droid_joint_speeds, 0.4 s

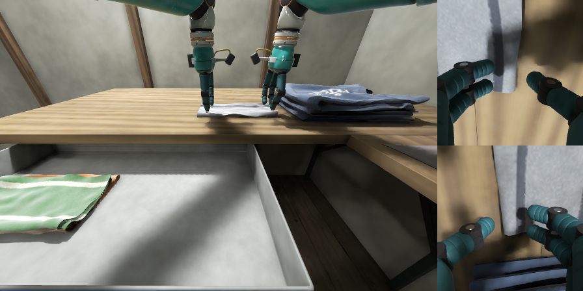R joints 97 40 -60 56 79 -89 34, 659 -166 868, 6 4 -100, 100 0 6, 33, tips 0 -25 145, 12 25 146, -12 25 146. L joints 105 23 -66 42 -100 87 -139, 655 34 866, 6 -4 -100, -100 0 -6, 33, tips 0 26 145, 12 -24 146, -12 -25 146. Torso joints 423. Base. Head 0 30. Camera 192 0 980, 87 0 -50, 0 -100 0

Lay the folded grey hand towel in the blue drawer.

[-0.03, -0.11, -0.02, -0.21, -0.04, 0.08, -0.11, 0.74, 0.000, -0.007, 0.002, 0.000, 0.002, 0.003, 0.000, 0.002, 0.003, -0.02, -0.16, -0.03, -0.31, -0.01, -0.09, -0.16, 0.74, 0.000, 0.002, 0.003, 0.000, -0.004, 0.003, 0.000, -0.001, 0.002, 0.000, 0.000, 0.000, 0.000, 0.00, 0.00]
